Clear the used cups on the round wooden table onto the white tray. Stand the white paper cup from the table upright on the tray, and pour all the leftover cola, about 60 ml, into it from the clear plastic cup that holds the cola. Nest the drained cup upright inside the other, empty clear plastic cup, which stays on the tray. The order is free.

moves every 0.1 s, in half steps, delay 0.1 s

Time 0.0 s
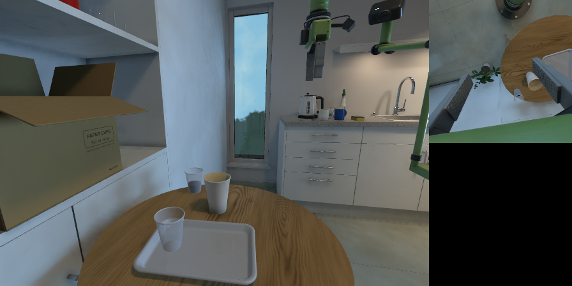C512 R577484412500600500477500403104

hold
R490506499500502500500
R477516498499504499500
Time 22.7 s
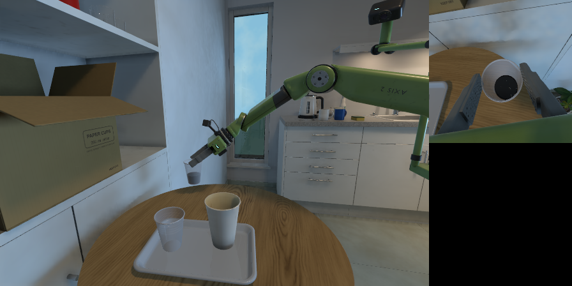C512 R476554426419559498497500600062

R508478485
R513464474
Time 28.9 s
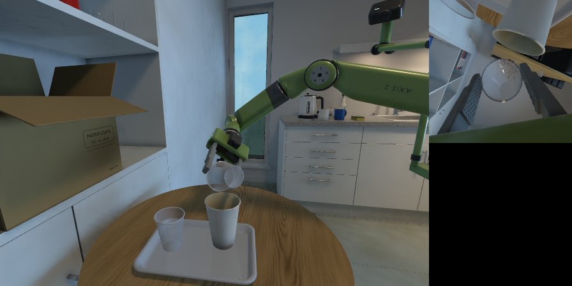C512 R502542356477540411582558505062

R500500497504500501500
R501498496510498504500
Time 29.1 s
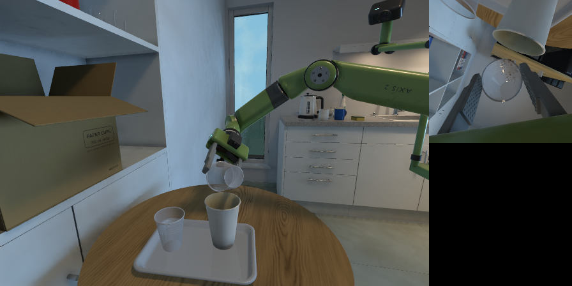C512 R502542356477541412581558506062

R502496491520494508500
R504496490527490511500
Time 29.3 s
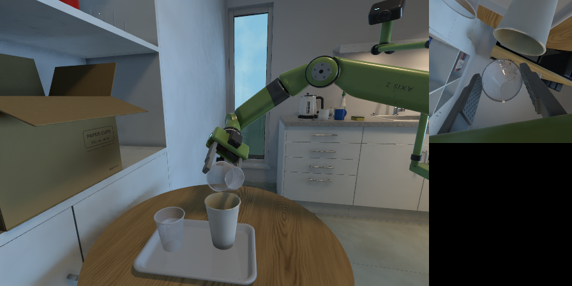C512 R502542355478547415579560513062

R505494488532484513500
R508494488532480513500
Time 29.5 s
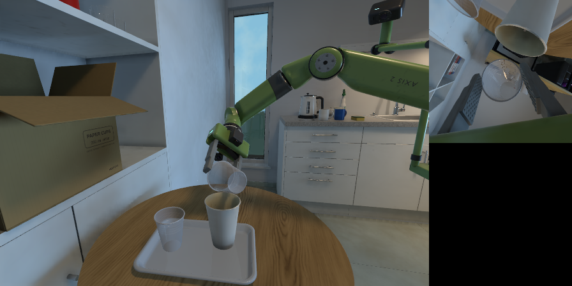C512 R502541354479554418576561521062

R508492488530478514500
R505492488529478513500
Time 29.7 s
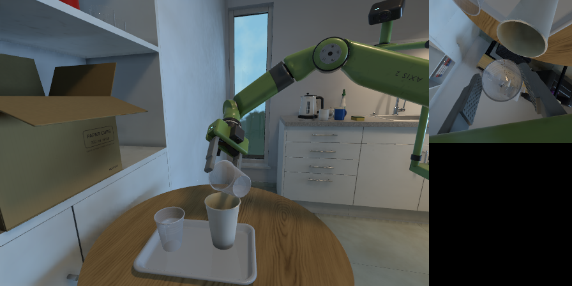C512 R503541353483561423571562533062

R504492490529478516500
R502492491528476517500
